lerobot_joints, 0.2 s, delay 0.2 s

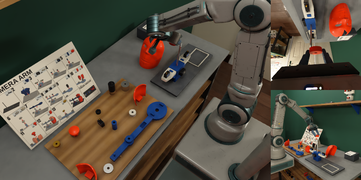R joints -3 6 -2 122 -51 65 -61, 435 -144 277, -1 -71 -71, 100 1 -2, 42. Torso joints 500. Base. Camera 50 613 946, 39 -49 -78, -78 -63 0
{"j1.pos": -3.4, "j2.pos": 6.3, "j3.pos": -1.6, "j4.pos": 122.2, "j5.pos": -50.7, "j6.pos": 65.2, "j7.pos": -61.0, "grip.pos": 39, "t1.pos": 500.2, "forward.pos": 0.0, "left.pos": 0.0, "turn_left.pos": 0.0}

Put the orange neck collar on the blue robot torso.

{"j1.pos": -1.3, "j2.pos": 4.0, "j3.pos": -3.5, "j4.pos": 125.5, "j5.pos": -53.0, "j6.pos": 61.7, "j7.pos": -61.7, "grip.pos": 29, "t1.pos": 500.2, "forward.pos": -0.1, "left.pos": 0.0, "turn_left.pos": 0.0}
